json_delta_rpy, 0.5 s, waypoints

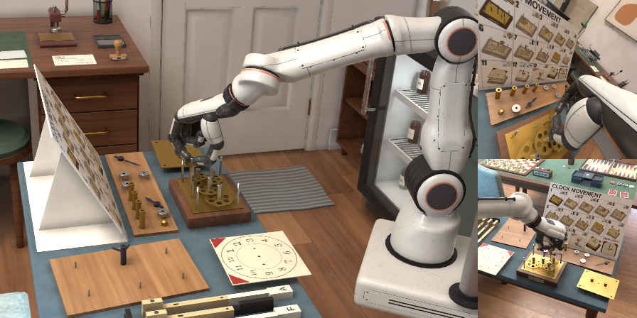R 604 135 108, 6 1 -100, 96 -27 6, 0, tips 24 52 155, 26 81 157, 9 62 96, -14 59 85, -30 57 77. Base. Camera 71 1614 913, 25 -86 -45, -95 -31 7

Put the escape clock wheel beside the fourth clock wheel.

{"arm": {"position": {"x": -0.3, "y": -0.3, "z": -3.1}, "thumb": {"thumb_x": 0.2, "thumb_y": 4.0, "thumb_z": -2.0}, "index": {"index_x": 0.5, "index_y": -3.6, "index_z": -1.5}, "middle": {"middle_x": 0.0, "middle_y": 1.1, "middle_z": -3.1}, "ring": {"ring_x": -0.5, "ring_y": 1.0, "ring_z": -2.5}, "little": {"little_x": -0.1, "little_y": 1.0, "little_z": -2.6}}, "base": {"forward": -0.1, "left": 0.1, "turn_left": 0.0}}
